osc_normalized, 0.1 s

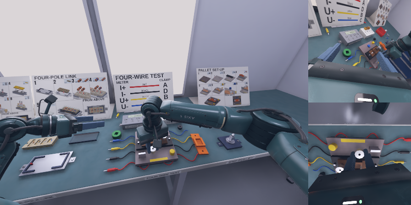R 406 70 58, 0 0 -100, -55 84 0, 25. L 415 312 165, 72 -56 -40, -48 -83 28, 110. Base. Camera 118 15 459, 85 14 -51, 17 -99 0

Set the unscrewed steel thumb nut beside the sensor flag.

[-0.002, 0.001, -0.019, 0.000, 0.000, 0.000, 0.99, 0.000, 0.000, 0.000, 0.000, 0.000, 0.000, -1.00, 0.000, 0.000, 0.000]
